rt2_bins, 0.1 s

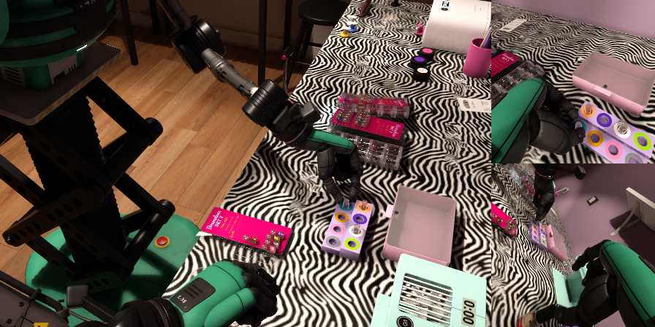R 558 -319 115, 48 32 -82, 24 85 47, 40, tips 15 9 125, 15 84 126, 6 43 74, -10 40 66, -22 40 60. L 609 4 42, 41 -36 -84, -64 -77 2, 6, tips 15 -32 124, 15 -62 125, 6 -44 74, -10 -41 64, -21 -40 58. Camera 658 -595 614, -28 70 -66, 93 37 0

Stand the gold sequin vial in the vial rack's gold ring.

0 128 128 128 128 128 128 151 128 128 128 128 128 128 128 128 128 128 128 128 128 128 128 127 127 133 132 128 124 240 128 128 128 128 128 128 128 128 128 128 129 128 128 128 128
